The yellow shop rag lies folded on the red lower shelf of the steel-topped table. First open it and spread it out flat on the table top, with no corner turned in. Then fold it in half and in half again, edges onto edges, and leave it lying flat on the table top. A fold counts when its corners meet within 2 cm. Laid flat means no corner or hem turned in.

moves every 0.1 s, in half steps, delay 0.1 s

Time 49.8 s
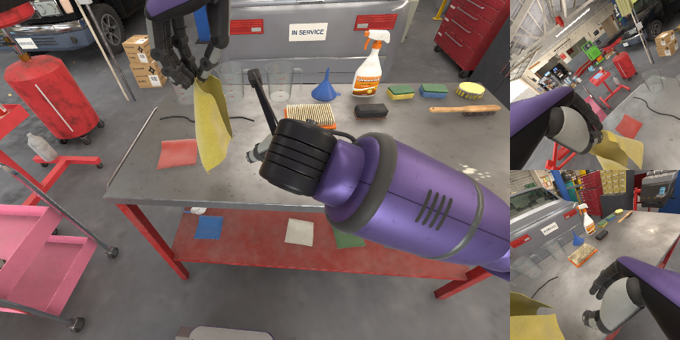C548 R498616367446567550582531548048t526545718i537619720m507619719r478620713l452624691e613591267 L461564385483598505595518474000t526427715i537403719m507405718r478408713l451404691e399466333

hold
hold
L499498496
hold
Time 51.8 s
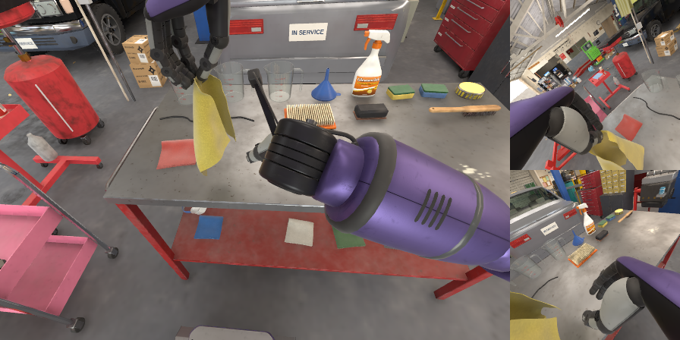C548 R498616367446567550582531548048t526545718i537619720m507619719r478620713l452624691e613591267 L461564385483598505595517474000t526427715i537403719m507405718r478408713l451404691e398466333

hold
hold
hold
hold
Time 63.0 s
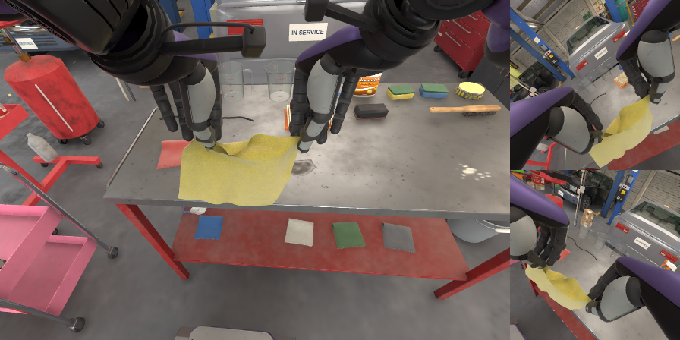C548 R518586348481597485482512598000t527569718i537593721m507594720r478588713l452591691e644536266 L469580346499600503499503400000t527427715i537403719m507405718r478408713l451404691e361466339

R507494482496492495500 L501506484496508498500
R502498493496496498500
hold
hold
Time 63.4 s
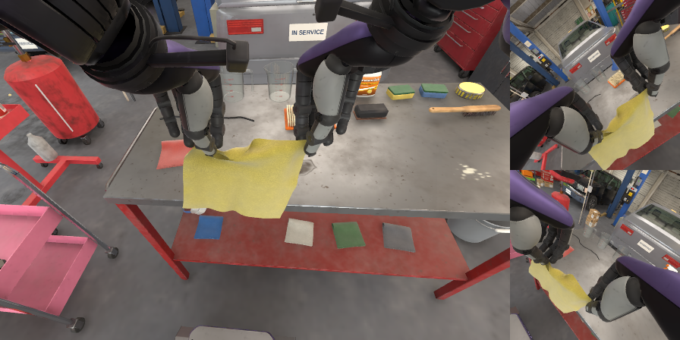C548 R521585344486598483475513596000t527569718i537593721m507594720r478588713l452591691e645534264 L470582342500600501491501400000t527427715i537403719m507405718r478408713l451404691e359467340

hold
L500498497499500498500
R500498497
hold
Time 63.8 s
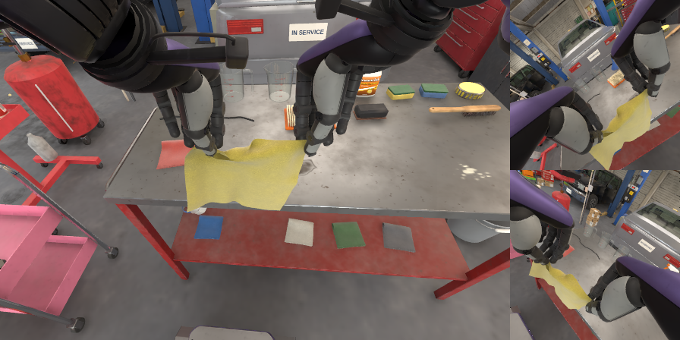C548 R521585344486598482475514596000t527569718i537593721m507594720r478588713l452591691e645534265 L470582342500600500491500400000t527427715i537403719m507405718r478408713l451404691e358468340

hold
hold
hold
hold
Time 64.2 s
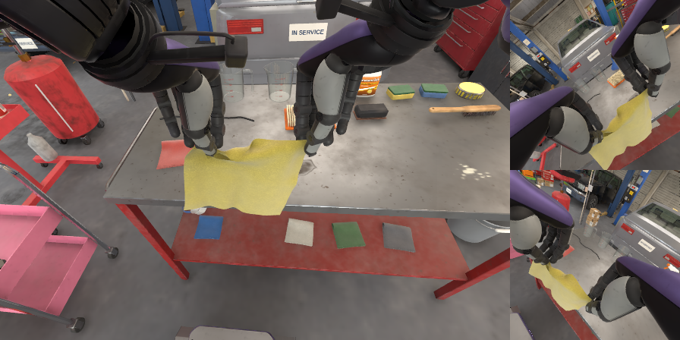C548 R521585344486598482475514596000t527569718i537593721m507594720r478588713l452591691e645534265 L470582342500600500491500400000t527427715i537403719m507405718r478408713l451404691e358468340

hold
hold
hold
hold
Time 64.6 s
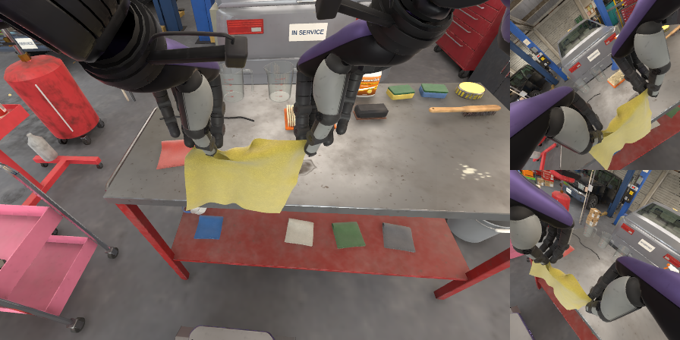C548 R521585344486598482475514596000t527569718i537593721m507594720r478588713l452591691e645534265 L470582342500600500491500400000t527427715i537403719m507405718r478408713l451404691e358468340

hold
hold
hold
hold
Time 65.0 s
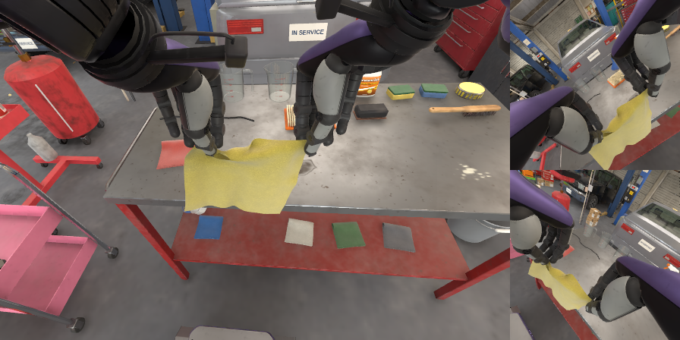C548 R521585344486598482475514596000t527569718i537593721m507594720r478588713l452591691e645534265 L470582342500600500491500400000t527427715i537403719m507405718r478408713l451404691e358468340

hold
hold
hold
hold
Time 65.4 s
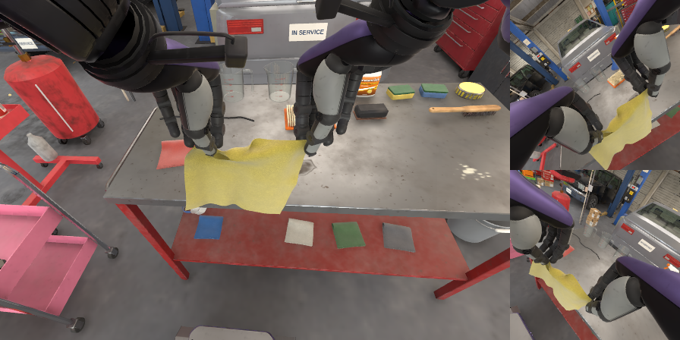C548 R521585344486598482475514596000t527569718i537593721m507594720r478588713l452591691e645534265 L470582342500600500491500400000t527427715i537403719m507405718r478408713l451404691e358468340

hold
hold
hold
hold
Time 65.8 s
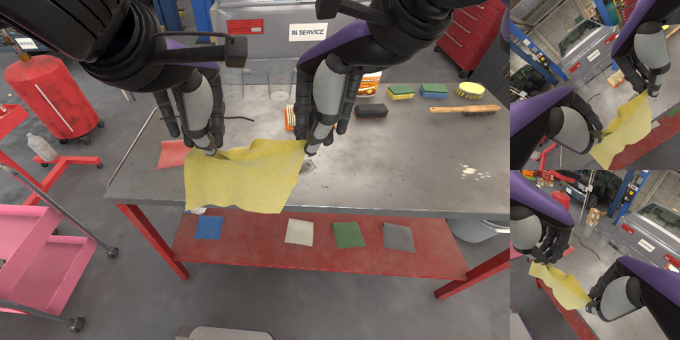C548 R521585344486598482475514596000t527569718i537593721m507594720r478588713l452591691e645534265 L470582342500600500491500400000t527427715i537403719m507405718r478408713l451404691e358468340

hold
hold
R499520498502500499500 L500524493501502502500
R499544498503500498500 L500550490503504500500e507536512
R498570497506500495500 L502576486504506499500e512550516
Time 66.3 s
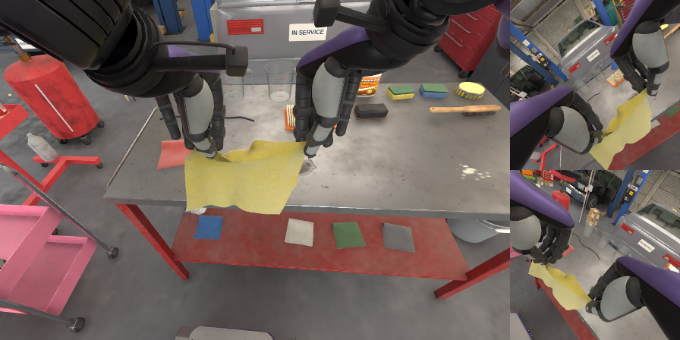C548 R521588344487598483475513596000t527569718i537593721m507594720r478588713l452591691e645535264 L470586342500600500490500400000t527427715i537403719m507406718r478408713l451404691e358469341

R499580498508502494500 L503586483504506499500e514562519
R496586495508502494500 L500596480504508499500e517572520
R498586497511500494500 L500596483506508498500e516574518
R498588497517498493500 L500594490e512572516
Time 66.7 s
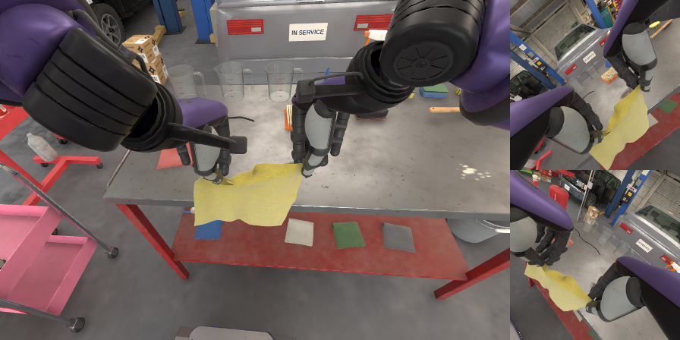C548 R521603345491599487477511597000t527569718i537593721m507594720r478588713l452591691e644542263 L470602340500600503485503401000t527427715i537403719m507406718r478408713l451404691e364479344

R500588503521498492500 L501590502503502498500e505570514
R500580520521498492500 L502578523502502499500e497562510
R501570539518496494500 L504568542e483560510
R504554559 L505552564e449586512
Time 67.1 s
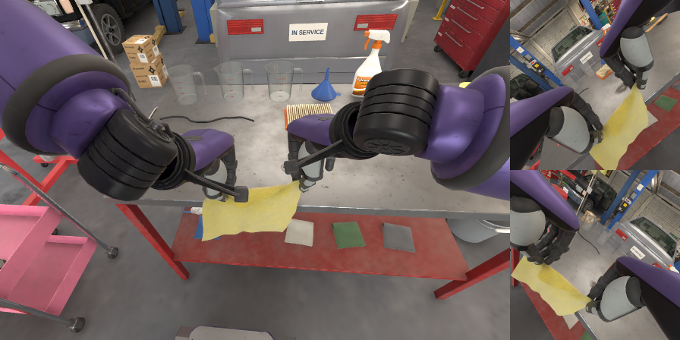C548 R521624349498600502475498597000t527569718i537593721m507594720r478588713l452591691e643552260 L471624343500600505482505402000t527427715i537403719m507406718r478408713l451404691e368493346

R506544572 L505542574
R506534580 L504536579e441590504
R508528578 L506530580e452568503
R507524577506502501500e471516539 L503528578e473540500
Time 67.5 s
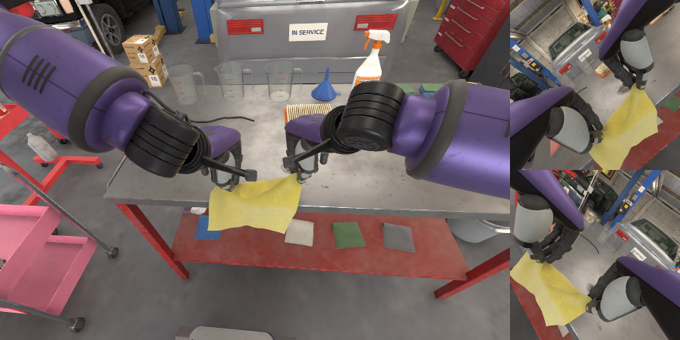C548 R523634365499600502473498596000t527569718i537593721m507594720r478588713l452591691e638556264 L472634359499600503482503402000t527427715i537403719m507406718r478408713l451404691e361508348

R509520576e470512537 L508518578e483524500
R510514577e469514535 L507514577e491522502
R506518575e467518537 L506518575e494524499
R509518576e466516538 L506518575e498526501
